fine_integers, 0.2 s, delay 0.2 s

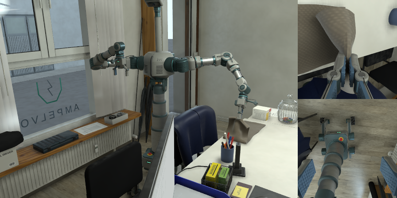R 360 -130 1174, 0 0 -100, 0 -100 0, 96. L 159 716 889, 56 -1 -83, 82 -13 56, 4. Base. Camera 1949 1033 1539, -83 -48 -27, -49 87 -4
36009,-12951,117421,-31415,-8,7,9600,15888,71598,88919,20095,17655,6160,397,0,0,0

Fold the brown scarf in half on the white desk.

36065,-12969,117396,-31424,-9,1,9600,9722,72450,89240,19126,16816,6984,0,9,-1,-2
